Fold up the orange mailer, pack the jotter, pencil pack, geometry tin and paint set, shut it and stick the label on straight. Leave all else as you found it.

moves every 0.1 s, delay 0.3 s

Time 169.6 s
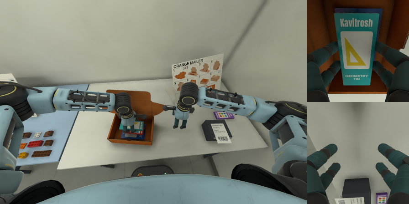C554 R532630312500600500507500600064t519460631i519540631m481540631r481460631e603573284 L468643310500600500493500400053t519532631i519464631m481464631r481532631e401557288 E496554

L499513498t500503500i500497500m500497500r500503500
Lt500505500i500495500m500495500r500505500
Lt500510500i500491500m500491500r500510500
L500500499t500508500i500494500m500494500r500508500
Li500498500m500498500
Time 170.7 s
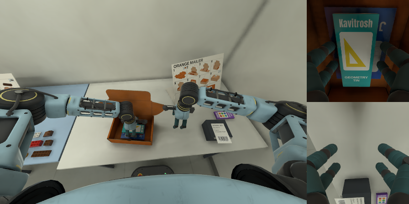C554 R532629312499600500507500600064t519460631i519540631m481540631r481460631e603573285 L468656310500600500493500400071t519543631i519456631m481456631r481543631e404563289 E496554

R553474536 L500489499
R556477535501498499500e516480486 L500489500
R559483532i500501500 L500489499
R562488529500498499500 L499489499
R564496524 L499489499
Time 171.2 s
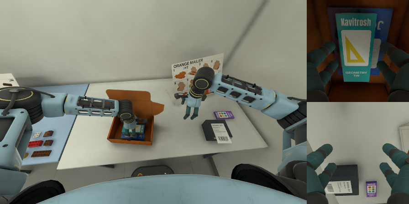C554 R550619326499600500504501600079t519452631i519547631m481548631r481453631e611565279 L468652310500600500493500400070t519543631i519456631m481457631r481543631e403561289 E496554

R566502520 L499489499
R566510515501498499500 L500489499
R566516511 L500489499
R565522507501498499500 L500490499
R564528503 L499490499
